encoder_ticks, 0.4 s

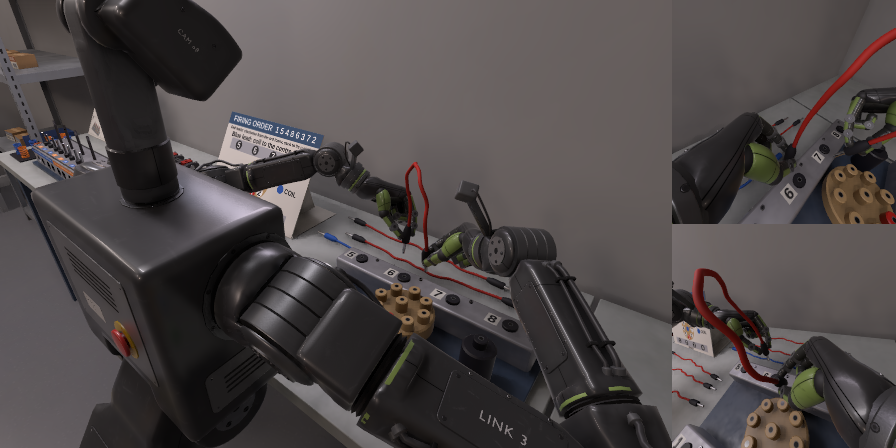R joints 24 71 -19 128 89 -48 52, 407 -170 186, -10 74 -66, 99 11 -2, 1, tips 6 35 123, 17 57 125, 6 45 62, -10 43 56, -22 42 51. L joints 65 27 -63 98 77 -52 48, 480 -76 163, -32 -62 -72, -88 48 -2, 3, tips 18 -34 124, 17 -60 125, 6 -45 63, -10 -43 56, -22 -41 51. Torso joints 430. Base. Camera -155 -435 602, 65 57 -50, 65 -76 -2
2316,2852,1831,3503,3056,1498,2640,1,6,35,123,17,57,125,6,45,62,-10,43,56,-22,42,51,2786,2354,1333,3166,2926,1460,2591,3,18,-34,124,17,-60,125,6,-45,63,-10,-43,56,-22,-41,51,430,0,0,2048

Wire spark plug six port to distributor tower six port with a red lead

2193,2874,1866,3505,3122,1607,2570,0,18,55,116,20,39,117,6,45,62,-11,43,55,-22,42,50,2715,2345,1335,3196,2916,1524,2588,0,19,-54,116,19,-40,117,6,-45,63,-11,-43,56,-21,-41,51,431,0,0,2048
